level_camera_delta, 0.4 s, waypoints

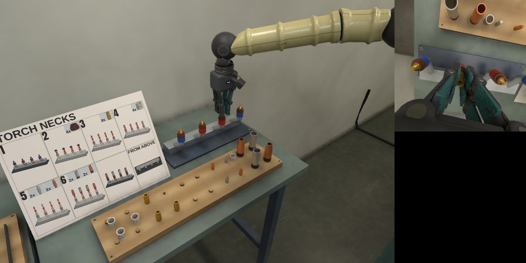R 82 518 866, 0 100 0, -88 0 -48, 10. Camera 643, -1 58 81, 100 2 0

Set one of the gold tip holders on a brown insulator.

R499502500500600500490
